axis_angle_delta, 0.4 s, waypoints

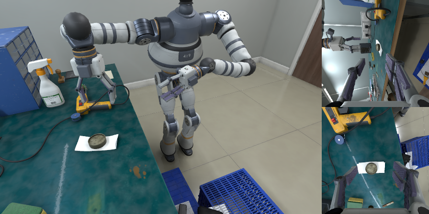R 355 -480 156, 2 0 -100, 35 94 0, 90. L 333 -226 109, 18 -95 -24, -4 24 -97, 54. Camera 909 -444 480, -76 26 -59, 35 94 -4

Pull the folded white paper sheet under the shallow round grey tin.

right position: 0.0 0.0 0.0; rotation: 0.05 -0.76 -0.65 0.1
left position: 0.0 0.0 0.0; gripper: 8.9
